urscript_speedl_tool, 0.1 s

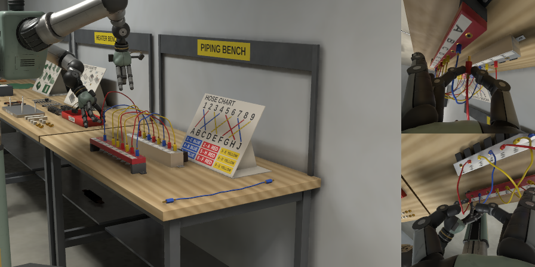R -340 296 2447, -2 98 19, 28 19 -94, 24, tips 0 -22 129, 23 101 131, 0 20 131, -23 101 131. L -443 463 2454, 59 74 -31, 44 3 90, 6, tips 0 13 144, 23 -86 142, 0 -11 145, -23 -78 145. Base. Camera 608, 0 21 98, 100 0 0

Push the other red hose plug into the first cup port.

speedl(in_tool([-0.020, 0.017, 0.035, -0.52, -0.11, -0.09]), a=5) # right
rq_move(206) # right
set_thumb([0.000, 0.000, 0.000]) # right
set_index([0.000, 0.000, 0.000]) # right
set_middle([0.000, 0.000, 0.000]) # right
set_ring([0.000, 0.000, 0.000]) # right
speedl(in_tool([0.066, -0.006, 0.056, -0.03, -0.01, -0.09]), a=5) # left
rq_move(255) # left
set_thumb([0.000, 0.000, 0.000]) # left
set_index([0.000, 0.000, 0.000]) # left
set_middle([0.000, 0.000, 0.000]) # left
set_ring([0.000, 0.000, 0.000]) # left
set_base([0.000, 0.000, 0.00])
